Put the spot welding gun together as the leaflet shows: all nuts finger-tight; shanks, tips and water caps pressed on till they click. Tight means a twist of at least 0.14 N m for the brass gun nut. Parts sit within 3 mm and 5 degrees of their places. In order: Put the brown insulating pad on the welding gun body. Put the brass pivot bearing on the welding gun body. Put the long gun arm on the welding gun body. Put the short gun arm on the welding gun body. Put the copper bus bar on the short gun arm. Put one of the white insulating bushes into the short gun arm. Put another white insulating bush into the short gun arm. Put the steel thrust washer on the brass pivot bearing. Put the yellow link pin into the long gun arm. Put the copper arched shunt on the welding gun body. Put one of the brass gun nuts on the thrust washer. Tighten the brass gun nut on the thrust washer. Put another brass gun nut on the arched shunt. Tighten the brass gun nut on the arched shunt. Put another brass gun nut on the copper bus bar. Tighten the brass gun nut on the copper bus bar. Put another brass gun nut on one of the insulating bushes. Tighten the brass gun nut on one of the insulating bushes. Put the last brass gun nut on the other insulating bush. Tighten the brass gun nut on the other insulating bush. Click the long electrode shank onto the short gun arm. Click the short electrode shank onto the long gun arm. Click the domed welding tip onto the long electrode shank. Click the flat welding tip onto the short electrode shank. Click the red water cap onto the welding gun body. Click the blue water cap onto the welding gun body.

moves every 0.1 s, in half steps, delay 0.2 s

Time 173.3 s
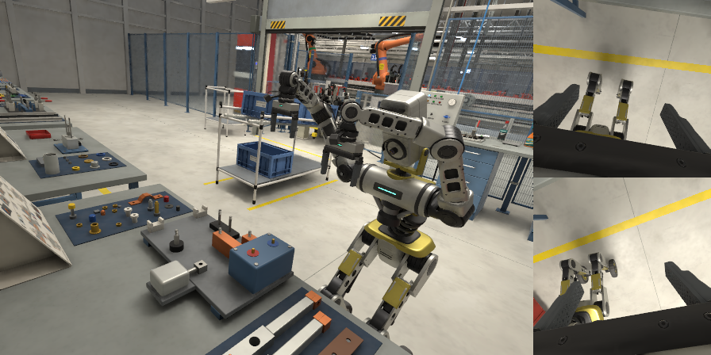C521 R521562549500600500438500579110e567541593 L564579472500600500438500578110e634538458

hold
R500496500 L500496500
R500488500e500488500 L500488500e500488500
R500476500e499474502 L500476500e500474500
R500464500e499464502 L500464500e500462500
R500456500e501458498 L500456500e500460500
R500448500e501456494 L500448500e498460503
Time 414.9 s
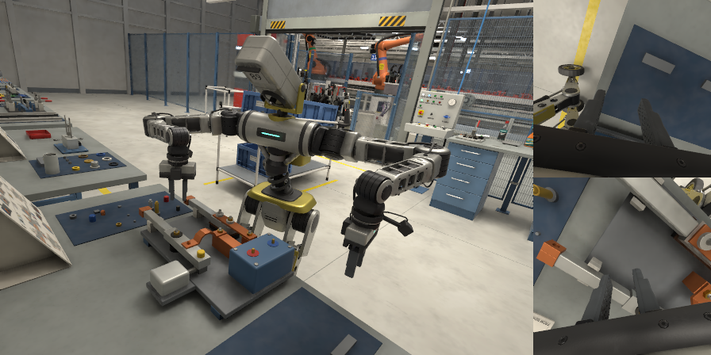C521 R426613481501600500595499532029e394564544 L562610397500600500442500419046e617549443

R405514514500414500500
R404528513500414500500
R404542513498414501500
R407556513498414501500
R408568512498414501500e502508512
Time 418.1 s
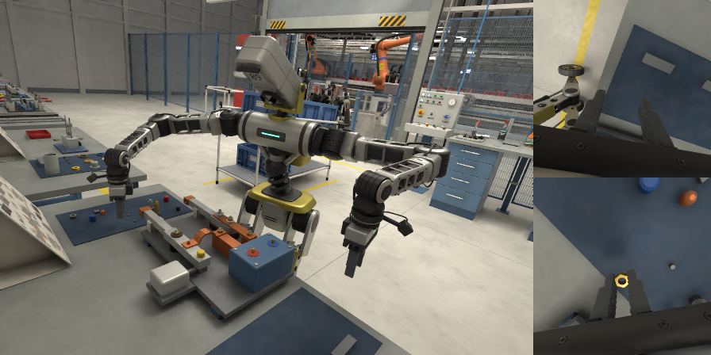C521 R383634488500600499462501592016e395565558 L562610397500600500442500419046e617549443

R598414496502440499500
R608430496502432499500
R621452495502426499500
R630474496502420499500
R634490495502418499500e498500442
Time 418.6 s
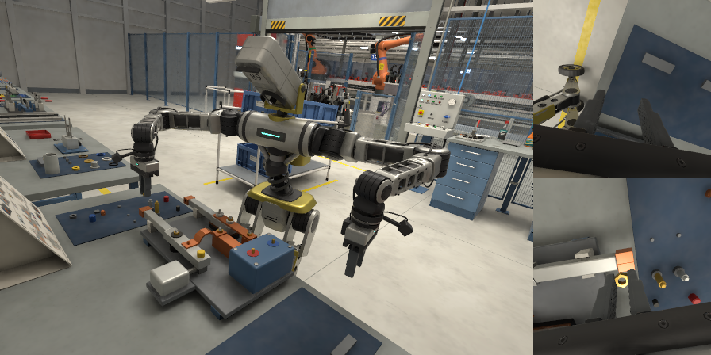C521 R410613487500600500417500555016e394561557 L562610397500600500442500419046e617549443

R634500495500418497500e500502432
R631510495499416498500
R631518495500418500500
R630524496502420499500
R621526495500424497500
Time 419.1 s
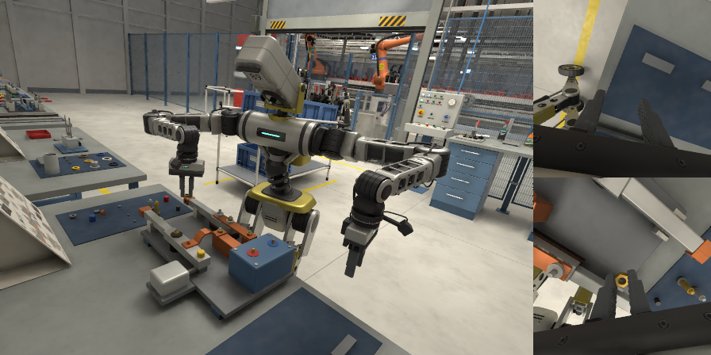C521 R447614485499600500402499479016e396563535 L562610397500600500442500419046e617549443

R596524496499442498500
R566518497499460498500
R534510500502480499500
R508502501500494500500
R500500500
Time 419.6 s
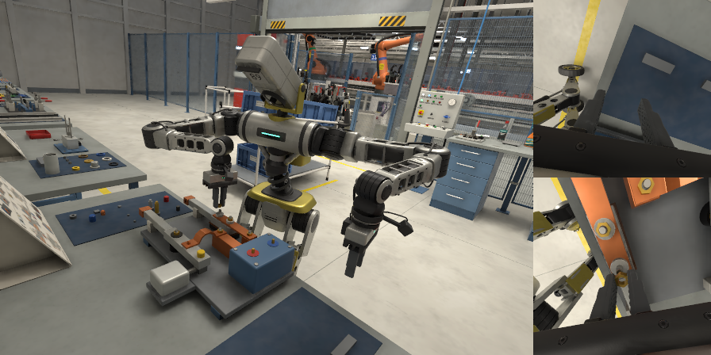C521 R470619484500600500424500435016e404568514 L562610397500600500442500419046e617549443

hold
hold
R500506500
R500514500
R499516498
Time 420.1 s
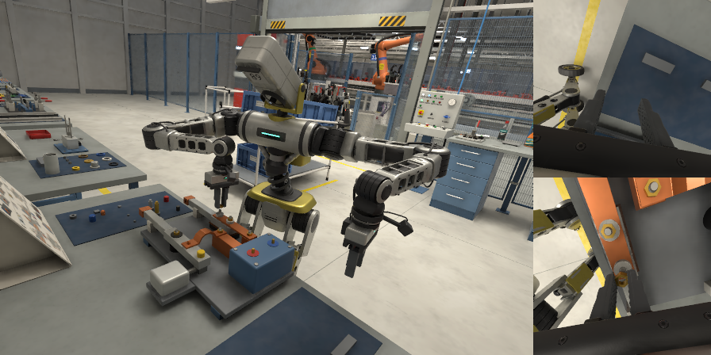C521 R470619484500600500424500435016e404569515 L562610397500600500442500419046e617549443

R499514498
R500512500
R498512501502504499500
R500508500502532499500
R500502500500562500500
